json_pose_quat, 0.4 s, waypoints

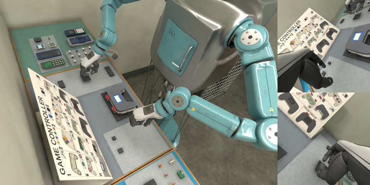R 455 -205 52, 0 0 -100, 100 0 0, 0, tips 18 36 107, 18 59 108, 6 43 74. L 399 191 109, 0 0 -100, -91 42 0, 21, tips 15 -22 124, 15 -72 125, 7 -43 74. Base. Camera 687 462 756, -44 -49 -76, -84 52 15
{"right": {"position": [0.455, -0.205, 0.052], "rotation": [0.002, -0.708, -0.706, 0.001], "gripper": 0.000, "thumb": [0.018, 0.036, 0.107], "index": [0.018, 0.059, 0.108], "middle": [0.006, 0.043, 0.074]}, "left": {"position": [0.399, 0.191, 0.109], "rotation": [0.000, 0.538, -0.843, 0.002], "gripper": 0.021, "thumb": [0.015, -0.022, 0.124], "index": [0.015, -0.072, 0.125], "middle": [0.007, -0.043, 0.074]}, "base": [0.000, 0.000, 0.000]}

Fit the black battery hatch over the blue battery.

{"right": {"position": [0.470, -0.252, 0.038], "rotation": [0.002, -0.709, -0.706, 0.001]}, "left": {"position": [0.399, 0.191, 0.110]}}
